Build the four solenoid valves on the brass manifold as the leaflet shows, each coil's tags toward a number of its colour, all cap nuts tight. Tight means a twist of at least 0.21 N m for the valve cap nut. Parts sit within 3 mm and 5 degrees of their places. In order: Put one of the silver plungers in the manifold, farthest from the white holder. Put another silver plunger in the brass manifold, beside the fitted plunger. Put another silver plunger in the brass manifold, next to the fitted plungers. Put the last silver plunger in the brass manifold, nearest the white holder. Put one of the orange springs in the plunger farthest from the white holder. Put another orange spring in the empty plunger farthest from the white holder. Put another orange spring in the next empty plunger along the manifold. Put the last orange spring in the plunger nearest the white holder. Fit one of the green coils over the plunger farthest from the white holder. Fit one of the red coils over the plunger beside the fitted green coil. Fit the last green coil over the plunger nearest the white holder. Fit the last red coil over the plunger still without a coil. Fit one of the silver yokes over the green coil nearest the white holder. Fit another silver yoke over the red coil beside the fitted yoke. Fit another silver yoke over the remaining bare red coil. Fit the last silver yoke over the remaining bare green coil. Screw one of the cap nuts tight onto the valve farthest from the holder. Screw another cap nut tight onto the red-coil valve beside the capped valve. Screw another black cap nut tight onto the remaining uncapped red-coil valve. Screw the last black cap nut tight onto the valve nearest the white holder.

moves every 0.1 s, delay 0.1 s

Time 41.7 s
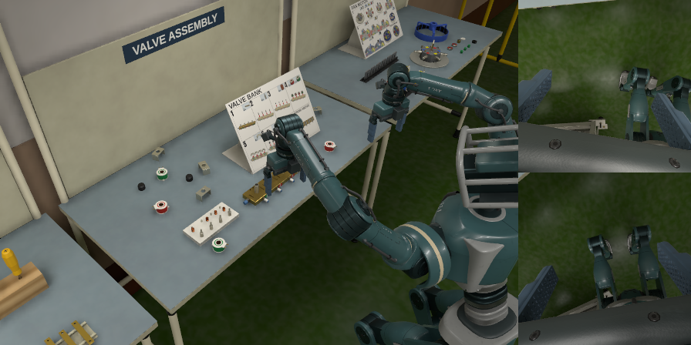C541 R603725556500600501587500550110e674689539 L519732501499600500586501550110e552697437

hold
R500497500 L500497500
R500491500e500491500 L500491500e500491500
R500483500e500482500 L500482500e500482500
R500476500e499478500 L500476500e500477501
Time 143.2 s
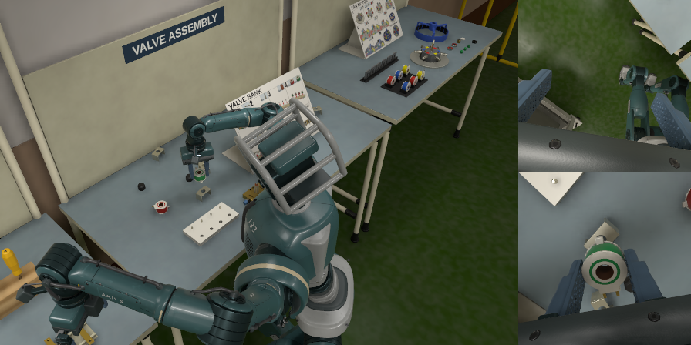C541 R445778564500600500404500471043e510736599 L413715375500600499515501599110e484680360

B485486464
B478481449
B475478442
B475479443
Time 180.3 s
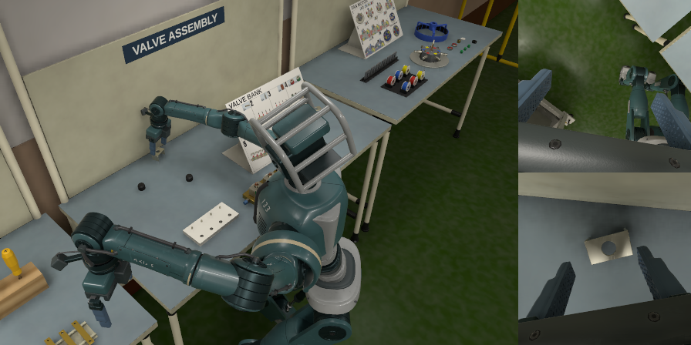C541 R396792623487599505541500591069e472740590 L422715393499600499515501599110e494680378

R503499496498500495500e478488469
Re490494485
R501500500500500499500
hold
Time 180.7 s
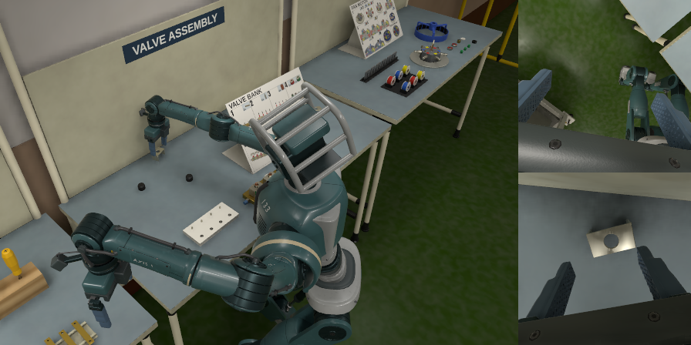C541 R397792622492600503541500591069e466737582 L422715393500600499515501599110e494680379

hold
hold
R496503505502500504500e516509522
R494506509504500508500e527514537
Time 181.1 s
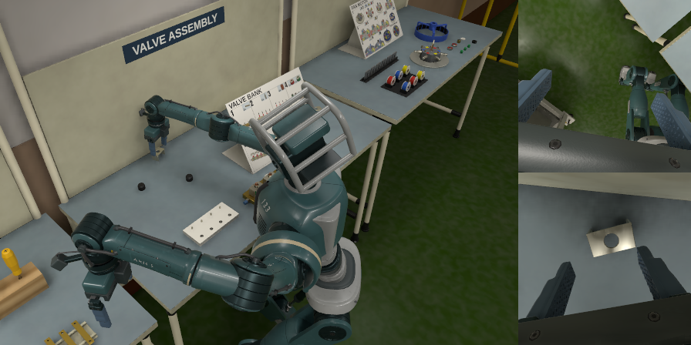C541 R396792622489599505541500591069e469738585 L422715393500600500515501599110e494680379

R495508511504500509500e526512531
R495505508503499508500e517510518
R496504505502499506500e510508511
R498508503e506504505
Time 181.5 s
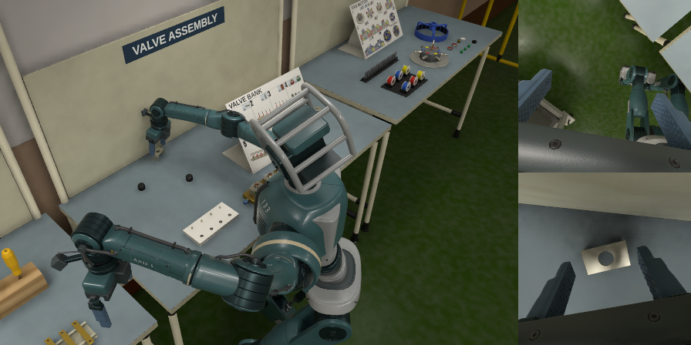C541 R394794626478597510540500592069e476742595 L422715393500600499515501599110e494680379

R500514501e502506501
R500514500e500507499
R500512500500500500492
R500507500
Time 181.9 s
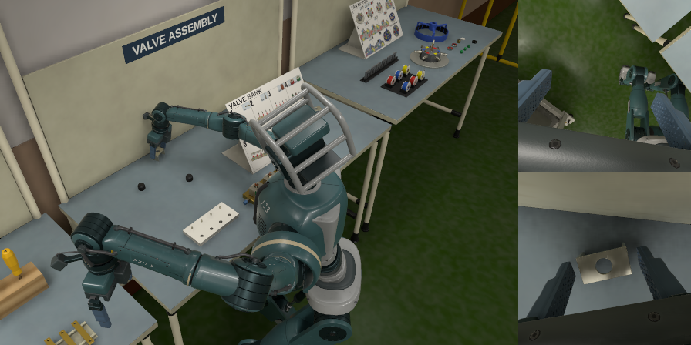C541 R394800626478597510540500592069e477744595 L422715393500600499515501599110e494681379

R500504500500500500480
hold
hold
hold
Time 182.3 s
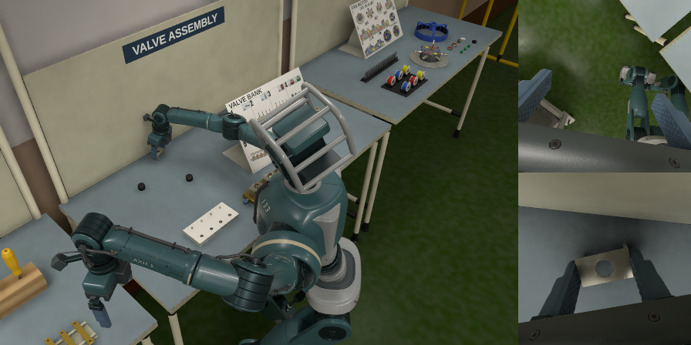C541 R394801626477597510540500592052e477745595 L422715393500600499515501599110e494680379

hold
R500497500
R500492498500504500500
R502480491500520500500
R504471483500535500500
R506472476500544500500
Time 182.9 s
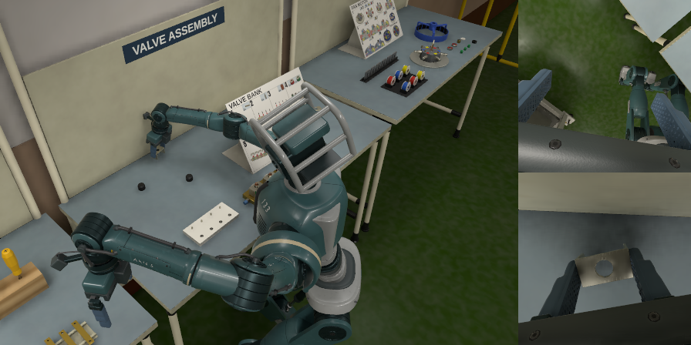C541 R394795624480597514557500582052e478743597 L422715393500600499515501599110e494680379

R508478471500547499500
R508491466500535499500
R507504462500519500500e500502500
R507516462500508500500
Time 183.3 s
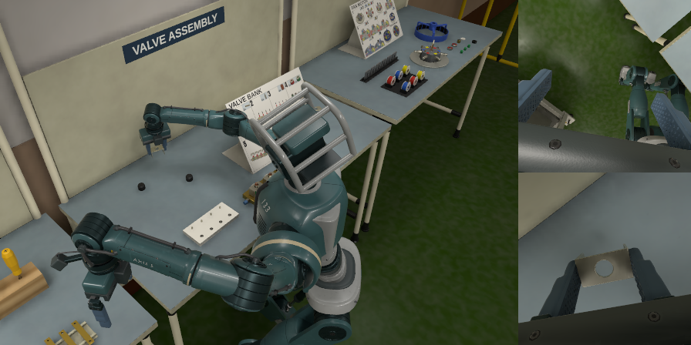C541 R397788610490597524592500539052e477742596 L422715393500600499515501599110e494680379

R506522465
R504525474
R502523482
R501516490
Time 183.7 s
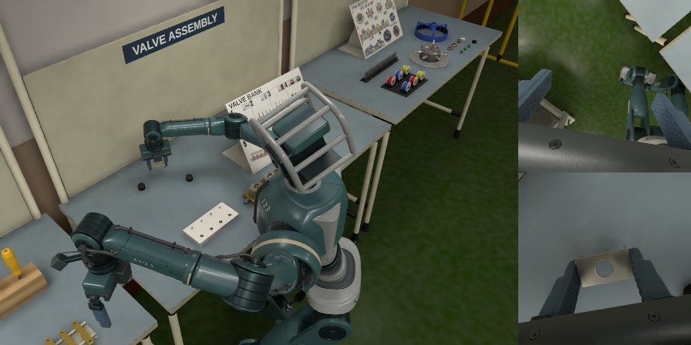C541 R399798597491597524594500535052e478747596 L422715393500600499515501599110e494680378

R500507497
R500503500
R500503501500500500517
hold
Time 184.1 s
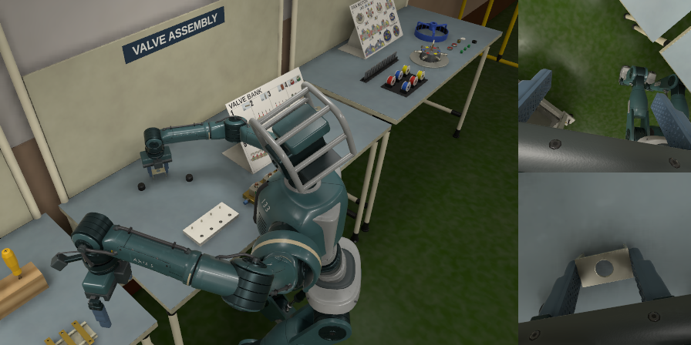C541 R399801595491597524594500535053e478748595 L422715393500600499515501599110e494680378

R500501500
hold
hold
R500496500
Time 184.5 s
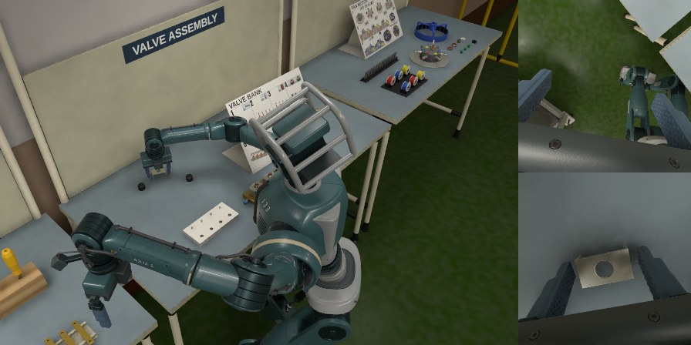C541 R399801595491597524594500535069e478748595 L422715393500600499515501599110e494680378

R500491500499500500500
R500483500494500498500
R501477499488500495500
R500481499487500495500
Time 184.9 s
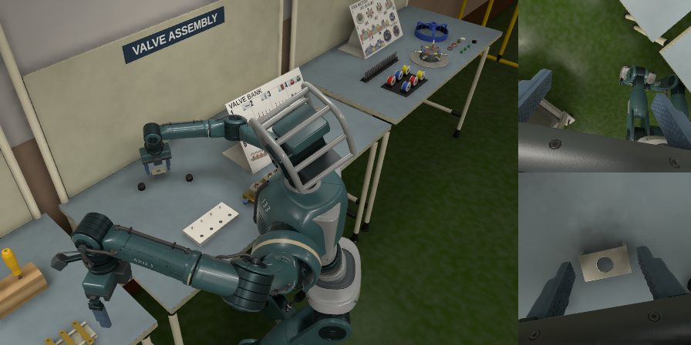C541 R399795595495599515594500535069e477745595 L422715393500600499515501599110e494680378

R500491499488500496500
R500498499491500497500
R500500499494500498500
hold
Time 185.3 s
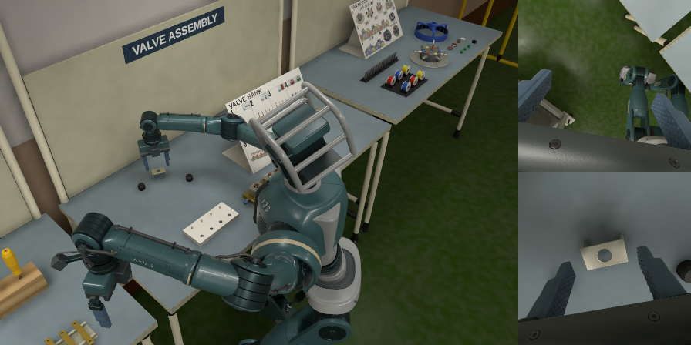C541 R400793595499600501594500535069e475744593 L422715393500600499515501599110e494680378

R500500500
hold
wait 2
R500511501500499499500
R500521501
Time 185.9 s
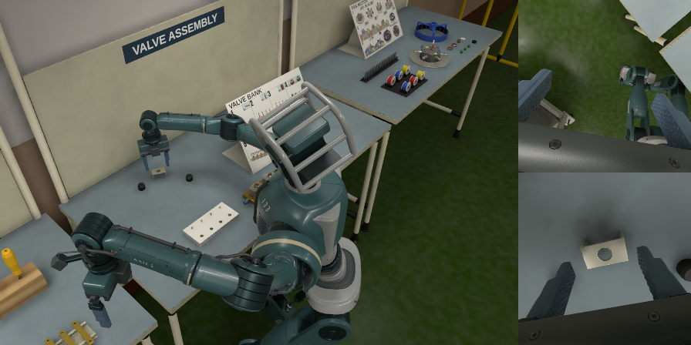C541 R399793595499600501594500535069e474745592 L422715393500600499515501599110e494680378

R499521500
R500515500500500500492
R500508500
R500504500500500500482
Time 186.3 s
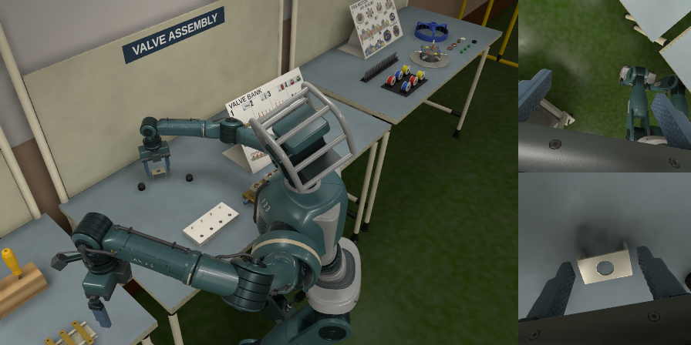C541 R399801595500600501593499536062e474748591 L422715393500600499515501599110e494680378

hold
hold
hold
R500499500500500500495
R500492500
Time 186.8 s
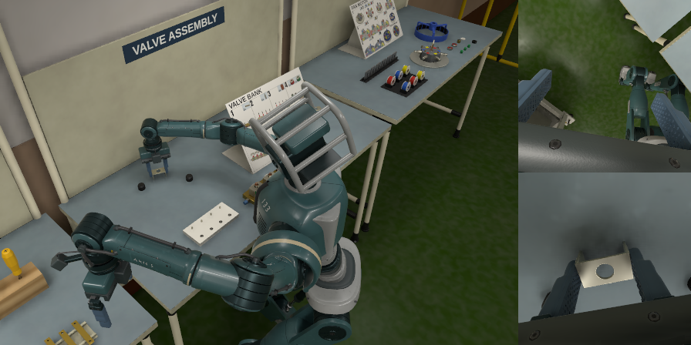C541 R399801595500600501593499536052e474748591 L422715393500600499515501599110e494680378

R501483498
R504473486e502488506
R507468471e504488507
R511473455e504494505
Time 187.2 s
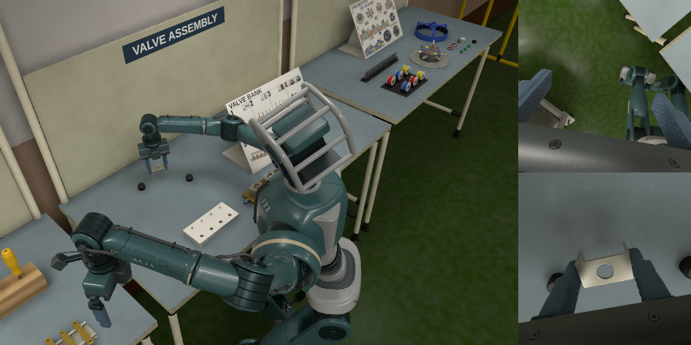C541 R401791589500600501593500536052e475744593 L422715393500600499515501599110e494680378

R513483442
R515490438
R515492437
R515491436e489500487
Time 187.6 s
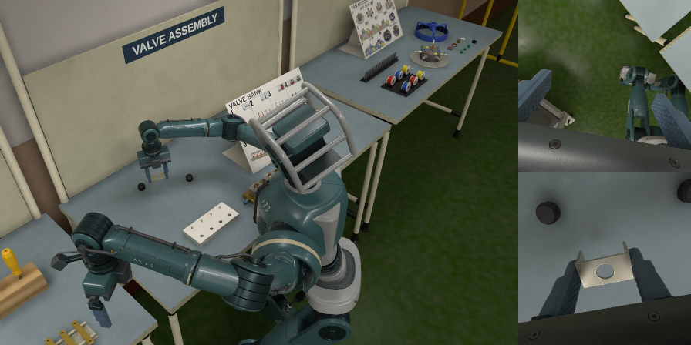C541 R406786566500600501593500536052e475744593 L422715393500600499515501599110e494680378

R515492436e486498483
R514491437e484492480
R514491437e483489477
R515491437e482489473
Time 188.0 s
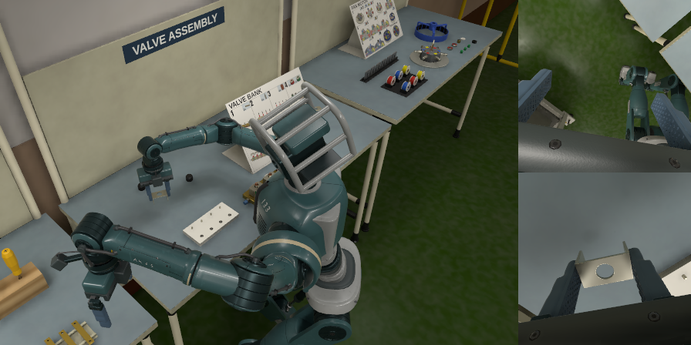C541 R412782539500600500593500536052e469743586 L422715393500600499515501599110e494680379

R515492437e482485470
R514491438
R513491442
R511492453
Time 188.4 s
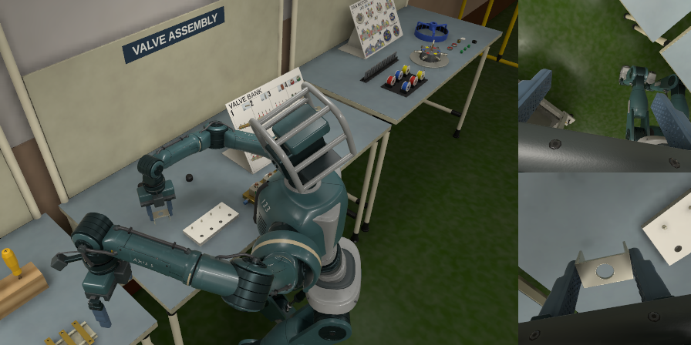C541 R418778511500600500593500536052e462738573 L422715393500600499515501599110e494680378

R508493467500500500500
R504497483
R501501495
R499502500
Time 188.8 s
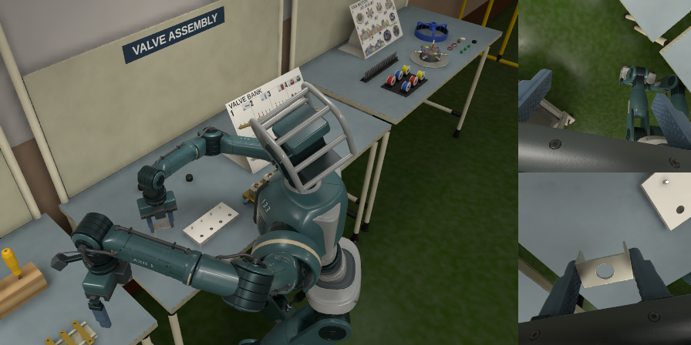C541 R421776499500600500593500535052e458737562 L422715393500600499515501599110e494680379

hold
R500500500
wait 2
B499498499
B497495498
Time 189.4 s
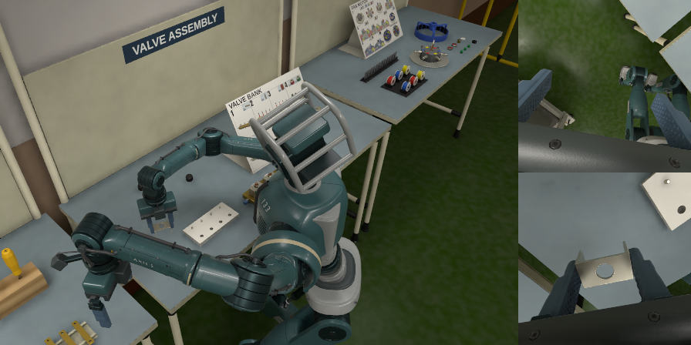C541 R421776499500600500593500536052e458737563 L422715393500600499515501599110e494680379

B495492497
B493488495
B491485494
B489481493
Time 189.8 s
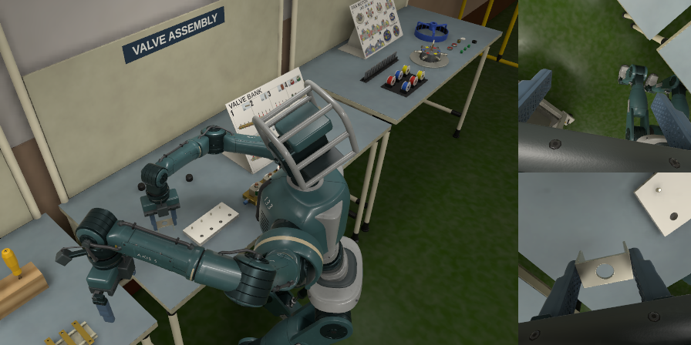C541 R424776504500600500594500534052e463737568 L424715398500600500516500599110e496680384

B487478492
B485475490
B483473489
B482471488
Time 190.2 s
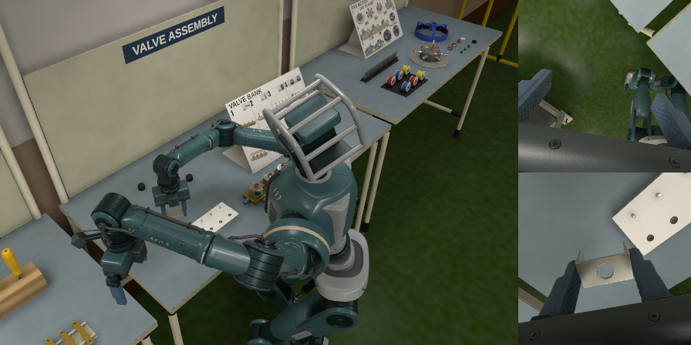C541 R431776514500600500595500532052e470737576 L429715408500600499518501598110e499680391

B481469488
B480467487
B479465486
B478464486
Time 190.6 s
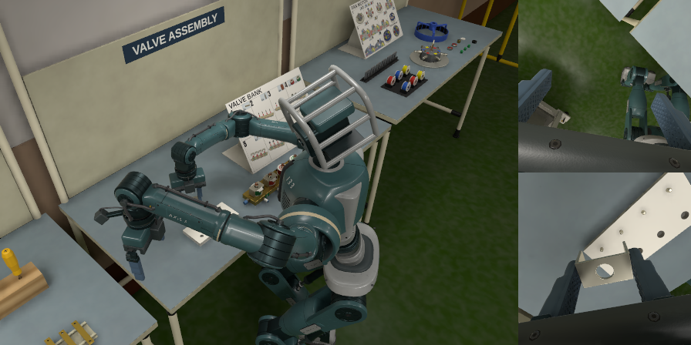C541 R442776530500600500596500529052e484737591 L436715424500600499522501598110e506680405

B477463485
B477462485
B477461485
B476461485
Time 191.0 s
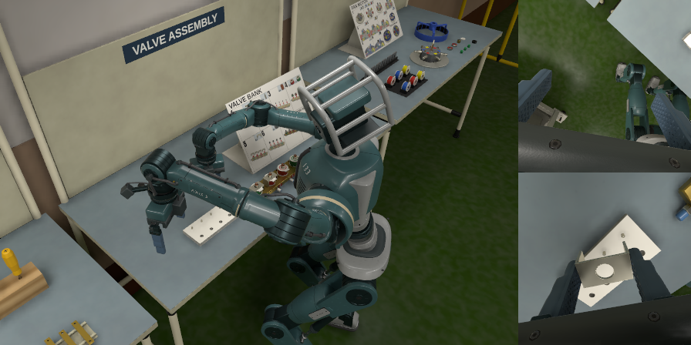C541 R459776551500600500597500524052e506737611 L447715445499600499527501596110e518680425

B476462485
B477463485
B478463485
B479464486
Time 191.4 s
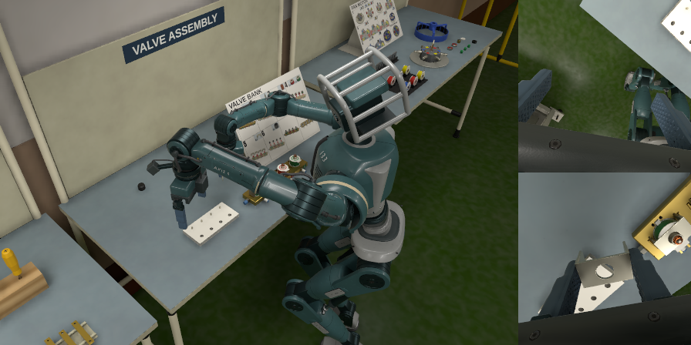C541 R475776569500600500598500519052e524737627 L459715464499600499531501595110e528680440

B479466487
B480468487
B482470488
B483472489
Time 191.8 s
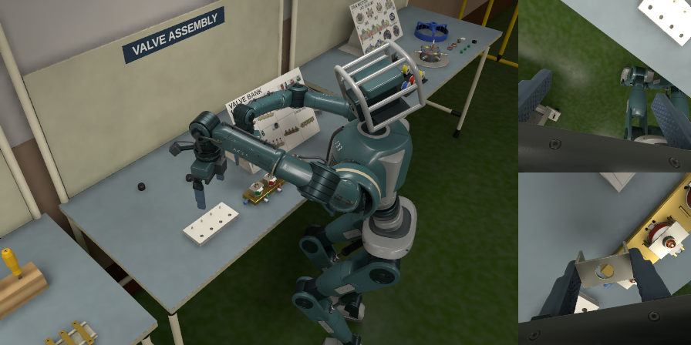C541 R490776585500600500599500515052e541737640 L469715480499600500535501594110e537680453

B485474490
B486477491
B488480492
B490484493
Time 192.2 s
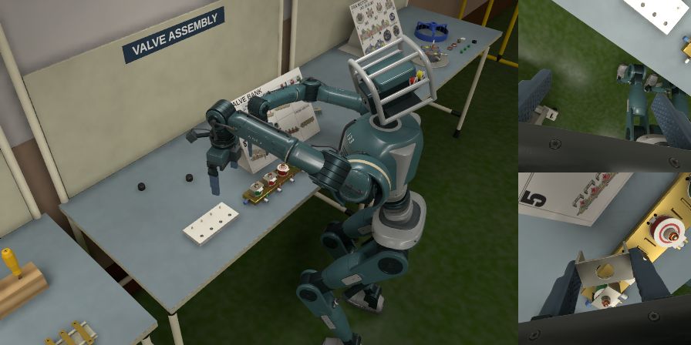C541 R501776596500600500599500513052e553737649 L477715492499600499537501593110e544680462

B492487495
B494490497
B497493498
hold
